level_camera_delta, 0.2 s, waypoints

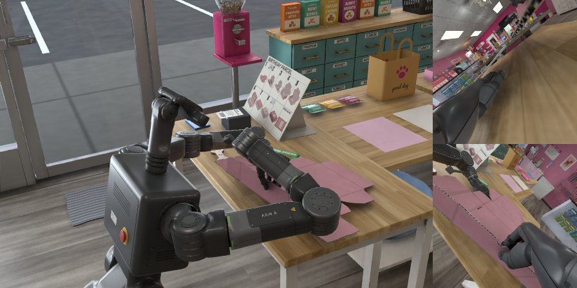R 123 828 1339, 0 100 0, 74 0 68, 0, tips 15 39 124, 21 52 126, 4 51 124, -13 49 122, -28 48 109. L 205 1015 1646, 24 92 -31, -57 39 73, 29, tips 56 -104 74, 27 -143 96, 4 -153 102, -17 -142 101, -40 -124 83. Base. Camera 1738, -2 45 89, 100 5 0

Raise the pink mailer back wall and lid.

R498518498500500500501t501530485i497478490m501495497r500497499l501499500 L502498496497500497501t500500500m499500500r499497496l500501501 B500500500
